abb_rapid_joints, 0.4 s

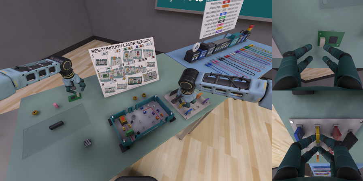R joints 93 51 -107 104 69 -83 26, 505 -281 50, 17 -30 -94, 86 51 0, 3, tips 19 -9 131, 19 10 132, -19 6 131, -19 -6 131. L joints 94 45 -113 64 93 -66 -41, 614 379 45, 18 10 -98, -49 87 0, 28, tips 18 22 131, 19 -22 131, -19 -21 131, -19 22 131. Torso joints 697. Base. Head 0 47. Camera 134 1 547, 68 0 -73, 0 -100 0
T_ROB_R: MoveAbsJ [93.0,51.0,-107.2,103.7,69.5,-83.5,25.8], vmax, fine, tool0;
T_ROB_R: g_MoveTo 2.8;
T_ROB_R: Set_thumb [18.5,-8.9,131.4];
T_ROB_R: Set_index [18.6,10.0,132.0];
T_ROB_R: Set_middle [-18.6,5.5,130.7];
T_ROB_R: Set_ring [-18.6,-6.1,130.5];
T_ROB_L: MoveAbsJ [94.4,45.3,-112.6,63.7,92.5,-65.8,-41.3], vmax, fine, tool0;
T_ROB_L: g_MoveTo 27.7;
T_ROB_L: Set_thumb [18.4,22.1,130.9];
T_ROB_L: Set_index [18.6,-21.8,131.1];
T_ROB_L: Set_middle [-18.6,-21.4,131.1];
T_ROB_L: Set_ring [-18.6,21.9,130.9];
Set_torso [697.1];
Set_base [0.0,0.0,0.0];
Set_head [0.1,47.0];

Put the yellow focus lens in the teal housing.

T_ROB_R: MoveAbsJ [93.7,51.3,-106.6,104.3,70.0,-84.4,25.6], vmax, fine, tool0;
T_ROB_R: g_MoveTo 0.0;
T_ROB_R: Set_thumb [18.5,7.3,123.7];
T_ROB_R: Set_index [18.6,-13.7,119.1];
T_ROB_R: Set_middle [-18.6,-12.5,119.7];
T_ROB_R: Set_ring [-18.6,12.3,119.4];
T_ROB_L: MoveAbsJ [94.5,45.4,-112.6,63.9,92.5,-65.8,-41.2], vmax, fine, tool0;
T_ROB_L: g_MoveTo 27.6;
T_ROB_L: Set_thumb [18.4,21.6,131.6];
T_ROB_L: Set_index [18.6,-22.1,131.1];
T_ROB_L: Set_middle [-18.6,-21.6,131.3];
T_ROB_L: Set_ring [-18.6,22.3,131.2];
Set_base [-0.1,0.0,0.0];
